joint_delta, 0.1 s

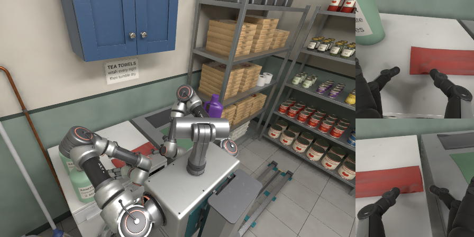R joints 117 13 -138 141 -149 90 56, 493 -185 63, 86 -6 -50, -7 -100 1, 59, tips 0 -39 145, 23 103 129, 0 38 147, -23 101 131. L joints 110 6 -125 132 -146 91 45, 499 75 62, 87 -5 -50, -6 -100 -1, 60, tips 0 40 145, 23 -102 129, 0 -38 147, -23 -103 129. Torso joints 641. Base. Camera -199 397 932, 56 -61 -56, -69 -71 8

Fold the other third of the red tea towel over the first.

R583592546490626355368501t500500500i500499501m500500500r500503497 L570560541487630376412501t500500500i500500500m500500500r500500500 B500500500
